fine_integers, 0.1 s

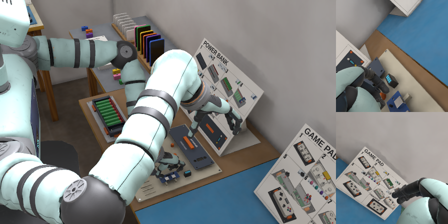R 478 -224 489, 0 0 -100, 100 0 0, 81, tips 13 -10 103, 18 89 104, 3 89 105. L 467 68 29, 0 0 -100, -98 -21 0, 32, tips 13 -9 91, 13 -70 92, 5 -37 62. Base. Camera 218 -818 1064, 20 75 -63, 97 -24 2
47765,-22375,48862,-22209,-22210,-50,8060,1262,-1027,10333,1783,8898,10428,339,8948,10526,46721,6802,2900,-24394,19765,32,3190,1265,-885,9106,1286,-6965,9183,548,-3706,6231,0,0,0

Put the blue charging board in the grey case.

47782,-22409,48843,-22217,-22216,-39,8060,1259,-1023,10334,1784,8896,10429,337,8946,10527,46749,6772,1554,-24382,19772,27,3207,1267,-837,9097,1282,-6979,9185,550,-3715,6165,-6,0,0
